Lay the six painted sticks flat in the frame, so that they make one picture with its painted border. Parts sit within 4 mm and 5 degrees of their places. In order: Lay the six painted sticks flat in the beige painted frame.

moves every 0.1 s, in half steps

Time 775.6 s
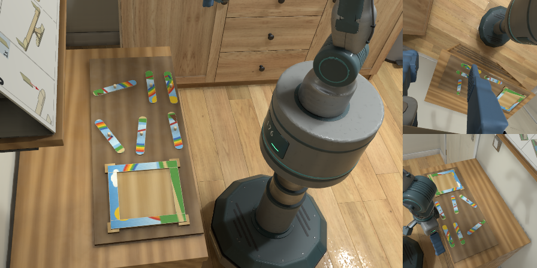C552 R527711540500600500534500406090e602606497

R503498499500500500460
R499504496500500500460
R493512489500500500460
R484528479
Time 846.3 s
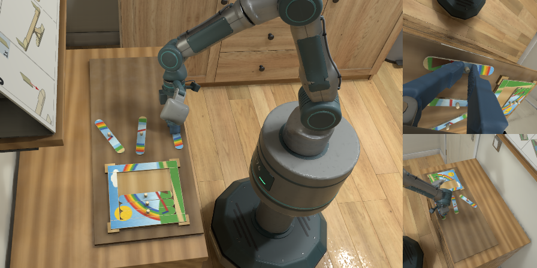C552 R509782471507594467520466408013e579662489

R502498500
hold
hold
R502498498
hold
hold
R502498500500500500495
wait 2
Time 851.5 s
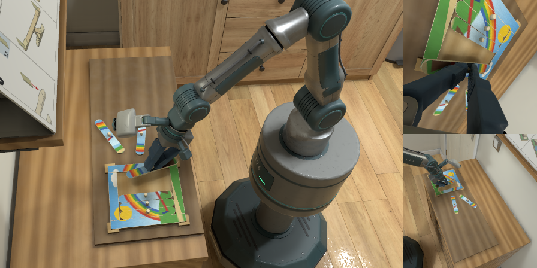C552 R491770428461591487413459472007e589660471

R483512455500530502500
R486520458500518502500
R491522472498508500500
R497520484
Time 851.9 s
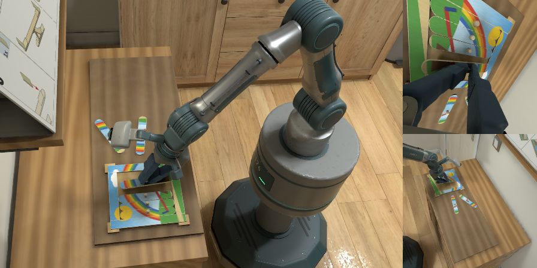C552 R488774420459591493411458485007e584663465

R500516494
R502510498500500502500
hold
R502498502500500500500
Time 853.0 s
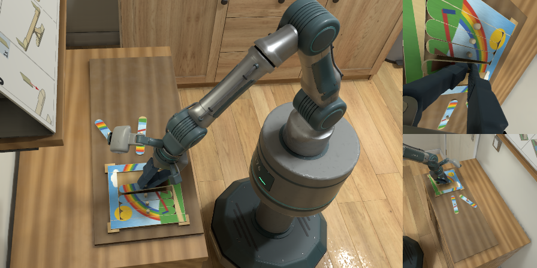C552 R487776419459591493410458486007e582664464

hold
hold
R500498502500500506500
R500500502499500512500
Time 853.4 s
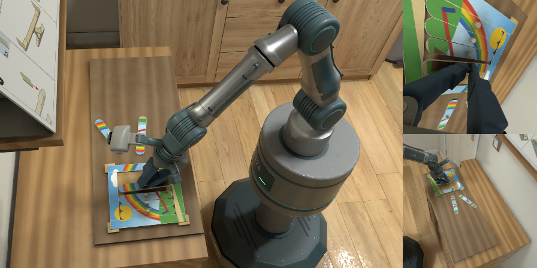C552 R487777419458590493411457485007e582664464

R500502500499500516500
R500504500498500516500
R500504498497500512500
R502504500499500508500
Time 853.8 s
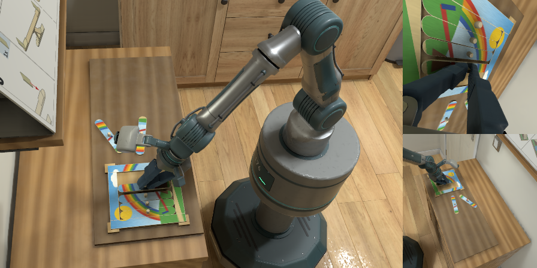C552 R487778419449585492416448486007e584663463

hold
hold
hold
R502498502
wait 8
R502500502
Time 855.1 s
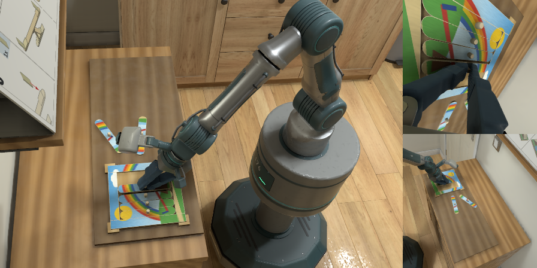C552 R487778419447585492417447486007e584663463

R502502500
R502502500
R502500498
R502500498
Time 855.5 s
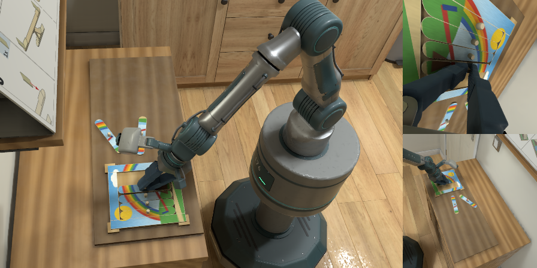C552 R487779419447585492417447486007e583663463

R504500497
hold
R502498500
R502498498
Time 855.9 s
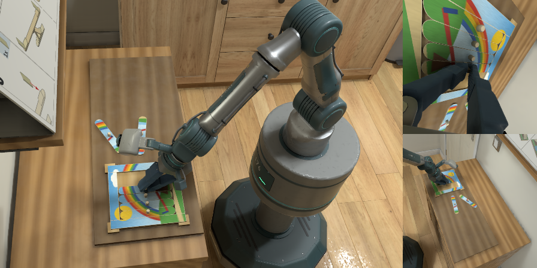C552 R487779418447585492417447486007e583663463

hold
hold
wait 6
R502498500498500500507
hold
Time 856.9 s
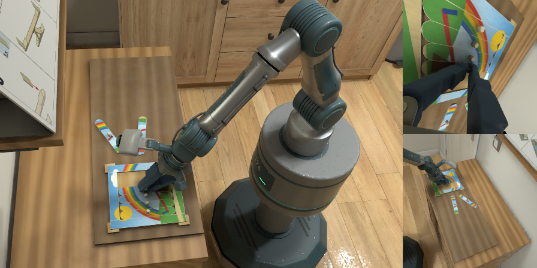C552 R487779418447585492417447486007e583663462

R500496500
hold
hold
hold
R502500502
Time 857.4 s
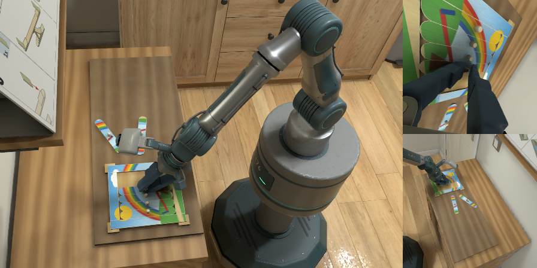C552 R487779418447584491417446486012e583663463

R502498502
R502496502
R502492502
R502488502
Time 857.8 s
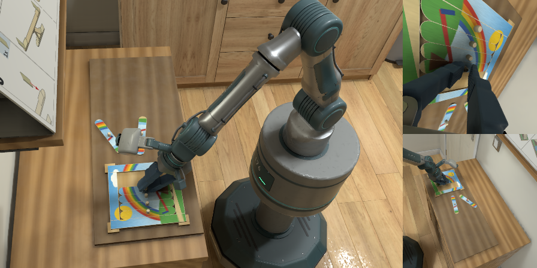C552 R487778418447585492417447486014e584663463

R502486502
R502484502
R502484502
R502484502
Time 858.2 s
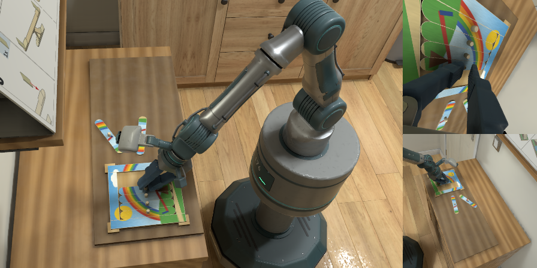C552 R487776418447584491417446486014e585662464

R502488502
hold
hold
hold
R501488504
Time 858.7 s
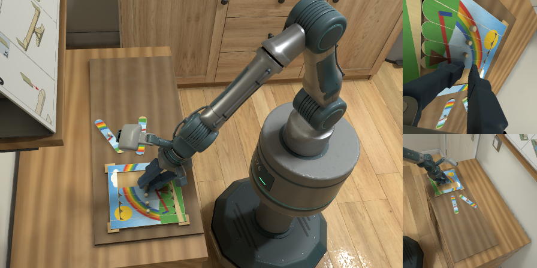C552 R487774418447584492417446486014e586662464

R501478508500498500500
R499472518500490500500
R498478529502482498500
R497486539502474496500
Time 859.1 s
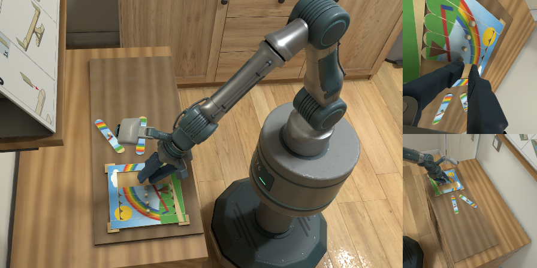C552 R487771421448585489417447481014e588661467

R495490543502468494500
R495492544502464494500
R495494542502462494500
R496494538502462496500
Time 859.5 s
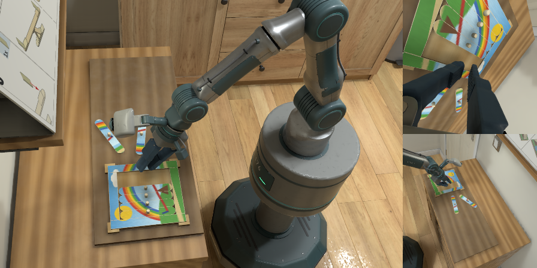C552 R486769429456587479422451461014e587660473

R498496536503464496500
R500496535503464497500
R499496535504462495500
R499496536502462494500
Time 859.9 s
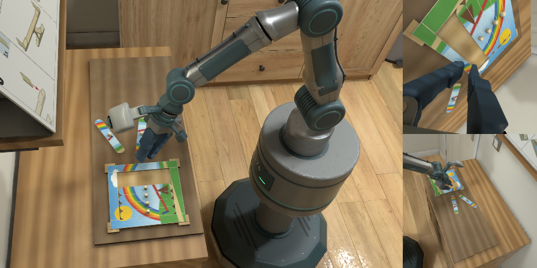C552 R485769436465589470433454442014e585660477

R501498536503462495500
R500500537504464498500
R498500535504464498500
R496500535505464496500
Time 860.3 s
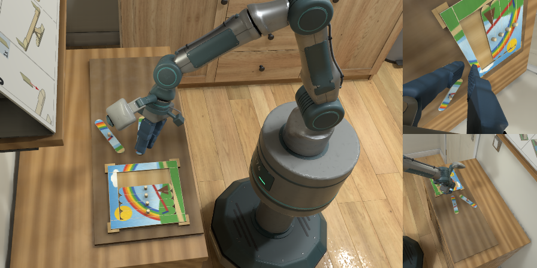C552 R484769443475590465449457426014e581661480

R497502534505464497500
R498504535506464497500
R501506538506464498500
R500506540506464498500
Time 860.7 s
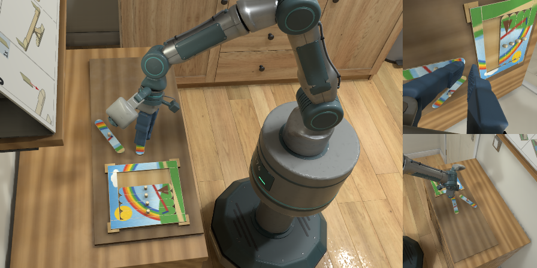C552 R484770451486592463469461413014e575664482

R498504542506464498500
R496506543505464497500
R496510544505464497500
R499518541504470499500
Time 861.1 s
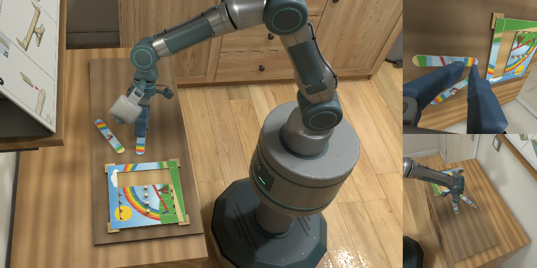C552 R483772459497593464491464407014e569667485

R500522534504478501500
R501522520
R502522510502496500500
R502518502
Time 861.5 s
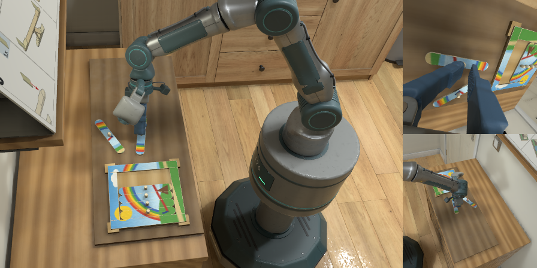C552 R482777464500594466501466406014e565669486

R502510500
R502502498
hold
hold
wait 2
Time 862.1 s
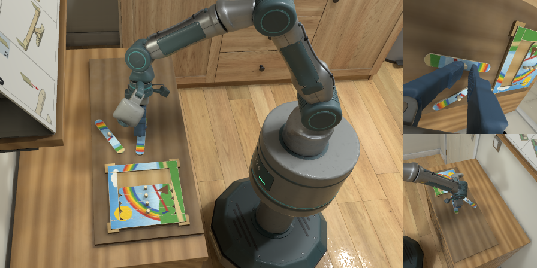C552 R482778464501594466501466406014e564670486

hold
R504498497
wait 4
R502498500
R502500502
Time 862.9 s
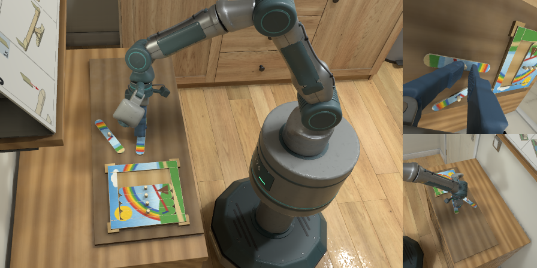C552 R483779464501594466501466406014e565670486

R504504501
R504506501
R502508502500502500500
R502508502
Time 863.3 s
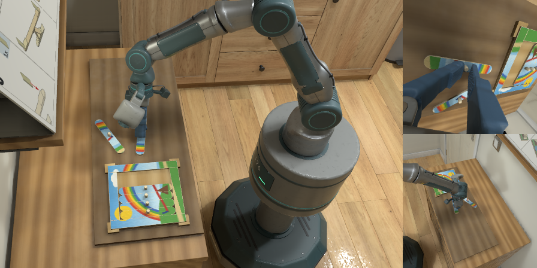C552 R483780464501594466500466406014e564670486

R502506500
R504504499
hold
R502500500
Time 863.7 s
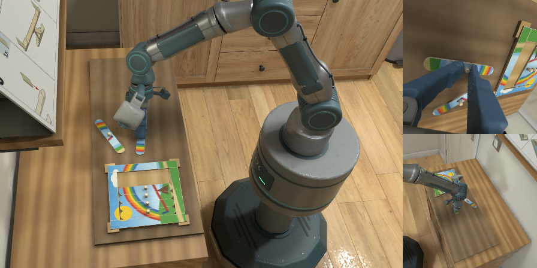C552 R483781465501594466500466406014e564671486

R502500498
hold
R504500499
R502500500
hold
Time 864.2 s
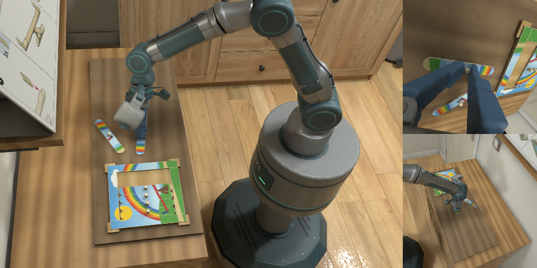C552 R483782464501594466500466406013e563671486

R502498500
hold
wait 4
R502498500500500500495
hold
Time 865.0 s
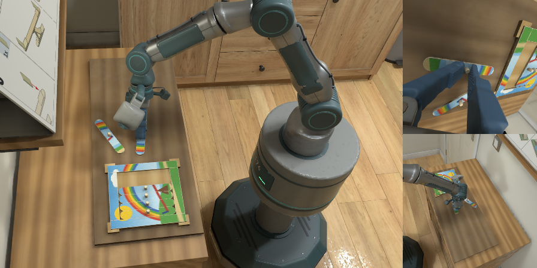C552 R483782464501594466500466406009e563671486

hold
hold
R502498498500500502500
hold
hold
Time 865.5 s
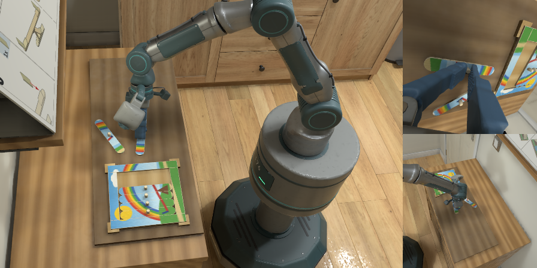C552 R483782464500594466500466406008e564671486

hold
R502494500
R502488500
R504478499
R504470497500504500500
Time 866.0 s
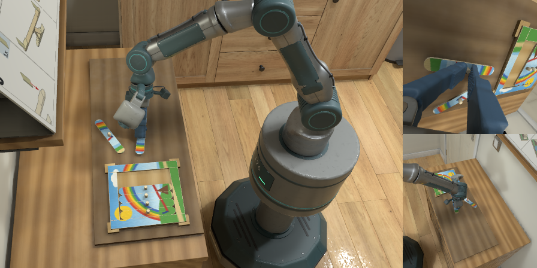C552 R483780464500594466500466406008e564670486

R504466491500512500500
R505466485498520500500
R507470476498528500500
R506474469500534500500
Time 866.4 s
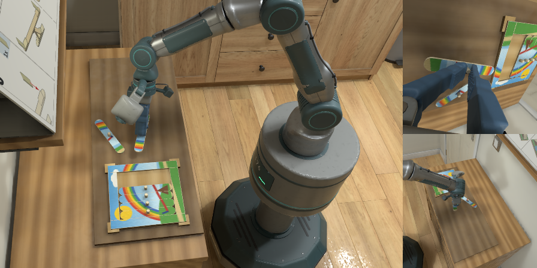C552 R483774462496594465488465407008e569667485

R504478463500536500500
R504484462500536500500
R503488465498536501500
R505490468498536501500
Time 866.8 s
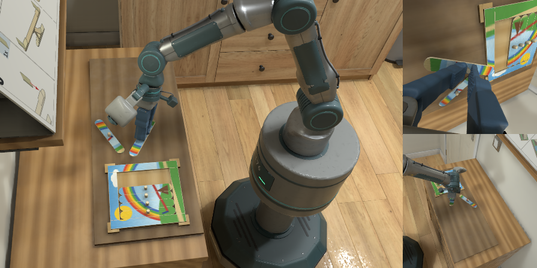C552 R484771455488594468465465413008e575664482

R506490470498536501500
R506492468500534500500
R504492468501534502500
R503494469501536501500
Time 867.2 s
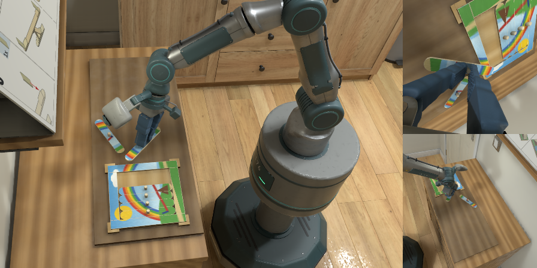C552 R484770448480594472445465424008e579662480

R504496469499536501500
R504496470499536502500
R505496469500536500500
R506496471500536500500
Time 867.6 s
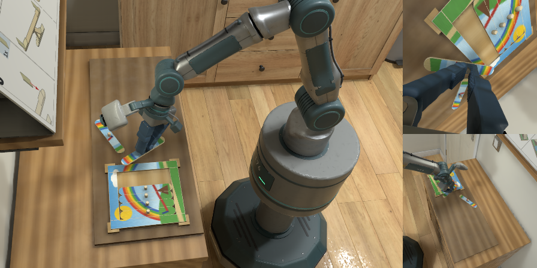C552 R485770442473594477428465441008e582661477

R505496469499536502500
R506498468499536502500
R506500466500536500500
R506502466500534500500
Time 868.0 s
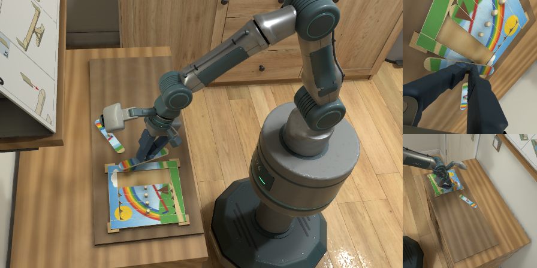C552 R485770436468593485415464460008e584661473

R507502463500536500500
R509504461500534500500
R508510461500528500500
R508516466500520500500
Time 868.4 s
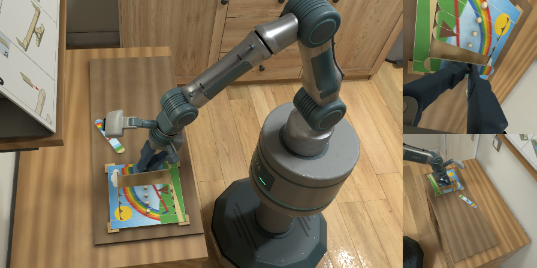C552 R487771428466594492409465480008e583662468

R506520476
R506522488500504500500
R504518498
R502510502
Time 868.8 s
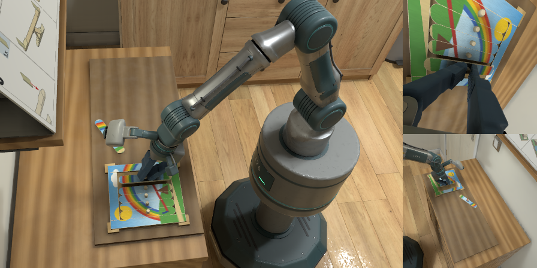C552 R487776424465594494408465485008e581664465

hold
R500500502
hold
hold
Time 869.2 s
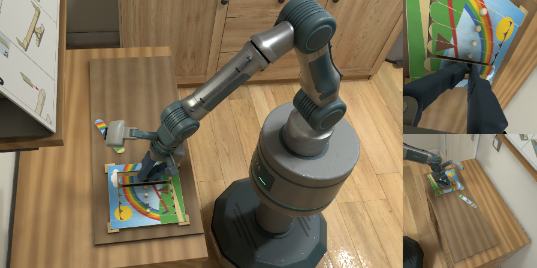C552 R487777425465594494408465485008e580664465

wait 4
R502498502
hold
hold
hold
R500498502
R498500502
R498504502
R498506500
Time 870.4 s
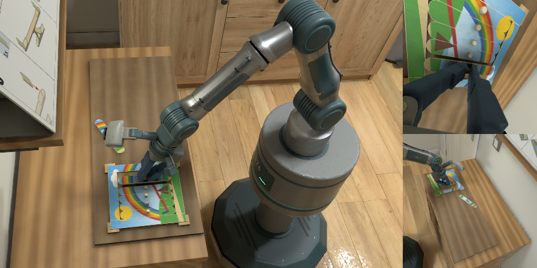C552 R487777425465594494408465485008e580664465

R500506500
R500504500
R502502502
R502500502
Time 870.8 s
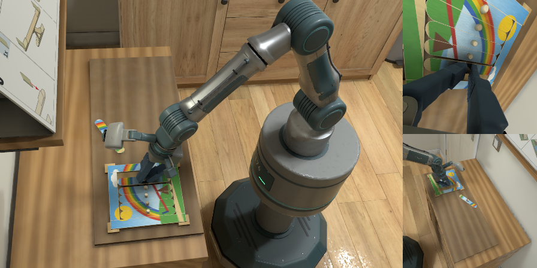C552 R486779425465594494408465485008e579665465

hold
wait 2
R500498500
hold
R502500502
